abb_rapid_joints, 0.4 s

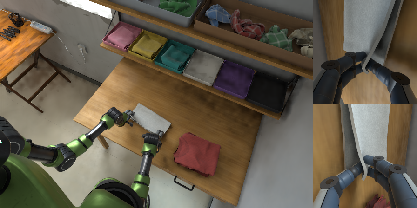R joints -16 0 86 -2 -76 14, 568 -114 792, 76 3 -65, 65 2 76, 0, tips 0 -7 146, 12 5 148, -12 6 147. L joints -12 4 81 -2 -75 7, 603 129 792, 77 -6 -64, -64 7 -77, 0, tips 0 6 146, 12 -6 146, -12 -4 146. Torso joints 687. Base. Camera 121 -303 2017, 45 22 -86, 46 -89 1
T_ROB_R: MoveAbsJ [-15.6,-0.1,85.9,-1.8,-76.2,13.8], vmax, fine, tool0;
T_ROB_R: g_MoveTo 0.0;
T_ROB_R: Set_thumb [0.0,-6.8,145.9];
T_ROB_R: Set_index [11.5,5.5,147.5];
T_ROB_R: Set_middle [-11.5,5.7,147.0];
T_ROB_L: MoveAbsJ [-11.9,4.4,80.6,-2.0,-74.7,7.0], vmax, fine, tool0;
T_ROB_L: g_MoveTo 0.0;
T_ROB_L: Set_thumb [0.0,6.3,145.5];
T_ROB_L: Set_index [11.5,-5.7,146.2];
T_ROB_L: Set_middle [-11.5,-3.8,146.4];
Set_torso [687.1];
Set_base [0.0,0.0,0.0];

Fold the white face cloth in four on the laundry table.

T_ROB_R: g_MoveTo 27.6;
T_ROB_R: Set_thumb [0.0,-22.3,145.5];
T_ROB_R: Set_index [11.5,21.1,146.3];
T_ROB_R: Set_middle [-11.5,21.1,146.6];
T_ROB_L: g_MoveTo 27.6;
T_ROB_L: Set_thumb [0.0,22.4,145.3];
T_ROB_L: Set_index [11.5,-21.1,146.3];
T_ROB_L: Set_middle [-11.5,-21.4,146.5];
Set_base [-0.1,0.1,0.0];
